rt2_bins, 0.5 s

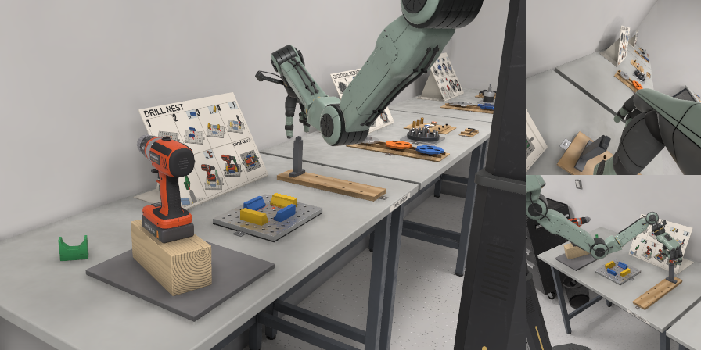R 656 -380 154, 1 0 -100, 10 -100 0, 57, tips 19 4 149, 19 108 150, 8 53 89, -13 49 80. Base. Camera -328 995 527, 61 -74 -30, -77 -64 2

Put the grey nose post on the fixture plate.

0 128 126 111 128 128 127 180 128 140 128 128 114 128 128 128 128 128 128 128 128 128 128
